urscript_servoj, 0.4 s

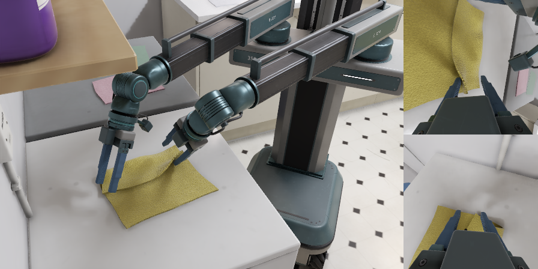R joints 15 146 146 7 -56 8, 855 -357 43, 56 -4 -82, -36 -91 -20, 48. L joints -24 161 186 35 -87 -3, 692 -262 46, -18 -55 -82, -38 -73 57, 48. Torso joints 602. Camera 1352 100 675, -73 -31 -61, -39 92 0
servoj([0.2566, 0.146, 0.146, 0.1225, -0.9788, 0.1471]) # right
rq_move(101) # right
servoj([-0.4136, 0.161, 0.186, 0.6160, -1.5152, -0.0529]) # left
rq_move(102) # left
set_torso([0.602])

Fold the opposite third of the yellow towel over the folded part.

servoj([0.1744, 0.146, 0.146, -0.0367, -0.9336, 0.3188]) # right
servoj([-0.3710, 0.140, 0.165, 0.6159, -1.3587, -0.2255]) # left
